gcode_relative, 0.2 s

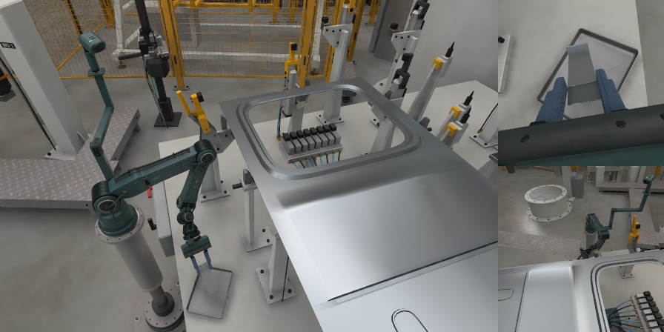R 266 -180 120, 13 -71 -69, -98 -18 0, 39. Camera 278 -788 1237, 21 69 -69, 95 -30 -1

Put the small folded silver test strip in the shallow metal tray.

G91 G1 X3.4 Y-11.5 Z-25.2 A-4.2 B-0.5 C-3.0 S29.8
